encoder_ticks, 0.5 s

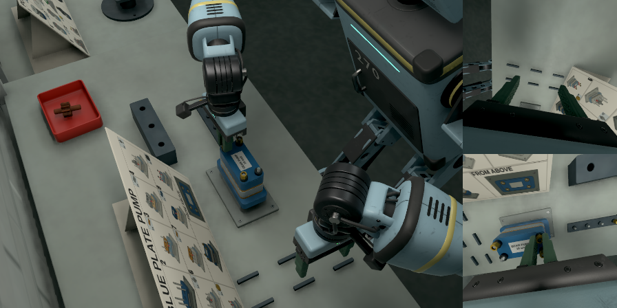R joints 129 15 -104 90 -75 81 69, 496 -31 145, 0 0 -100, 5 -100 0, 12. L joints 120 60 -82 106 97 -102 -42, 473 324 198, 0 0 -100, 100 1 0, 78. Torso joints 431. Base. Camera 775 598 992, -26 -55 -79, -90 44 -1
3519,2221,869,3074,1196,2968,2834,12,3415,2727,1114,3256,3149,888,1571,78,431,0,0,2048

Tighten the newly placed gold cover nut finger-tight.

3562,2210,813,3077,1236,2924,3438,0,3416,2726,1115,3255,3150,886,1571,78,430,0,0,2048
